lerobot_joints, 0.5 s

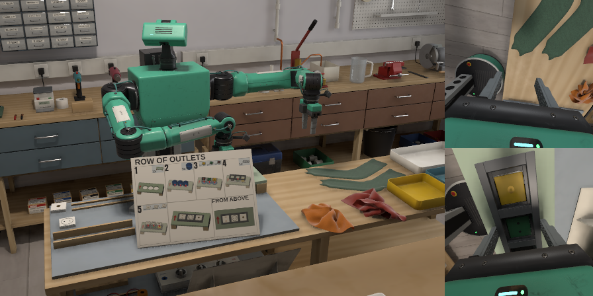R joints 82 8 -86 102 83 -94 8, 470 85 102, 0 0 -100, 100 -8 0, 80. L joints 85 88 -71 115 -84 102 -67, 437 501 212, 1 -1 -100, 100 -8 1, 64. Torso joints 598. Base. Camera 2071 -631 942, -84 37 -39, 41 91 0
{"right_j1.pos": 82.4, "right_j2.pos": 8.0, "right_j3.pos": -86.1, "right_j4.pos": 101.6, "right_j5.pos": 82.8, "right_j6.pos": -94.5, "right_j7.pos": 7.6, "right_grip.pos": 73, "left_j1.pos": 84.9, "left_j2.pos": 88.3, "left_j3.pos": -71.4, "left_j4.pos": 115.0, "left_j5.pos": -84.2, "left_j6.pos": 101.7, "left_j7.pos": -67.3, "left_grip.pos": 58, "t1.pos": 597.9, "forward.pos": 0.0, "left.pos": 0.0, "turn_left.pos": 0.0}

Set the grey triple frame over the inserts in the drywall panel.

{"right_j1.pos": 81.9, "right_j2.pos": 8.1, "right_j3.pos": -86.4, "right_j4.pos": 101.6, "right_j5.pos": 82.2, "right_j6.pos": -94.0, "right_j7.pos": 7.6, "right_grip.pos": 64, "left_j1.pos": 84.9, "left_j2.pos": 88.3, "left_j3.pos": -71.4, "left_j4.pos": 115.1, "left_j5.pos": -84.2, "left_j6.pos": 101.6, "left_j7.pos": -67.3, "left_grip.pos": 58, "t1.pos": 598.1, "forward.pos": 0.0, "left.pos": 0.0, "turn_left.pos": 0.0}
